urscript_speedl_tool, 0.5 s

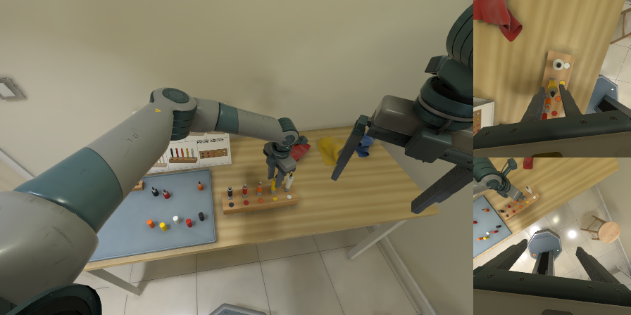R 258 327 215, 0 100 -1, 86 0 -51, 128. L 150 684 484, 1 100 0, 49 -1 -87, 37. Base. Camera 814, 0 75 67, 100 0 0

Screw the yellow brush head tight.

speedl(in_tool([0.000, 0.001, 0.000, 0.00, 0.00, 0.00]), a=5) # right
rq_move(0) # right
speedl(in_tool([0.002, 0.003, 0.001, 0.00, 0.00, -1.87]), a=5) # left
rq_move(188) # left
set_base([0.000, 0.000, 0.000])
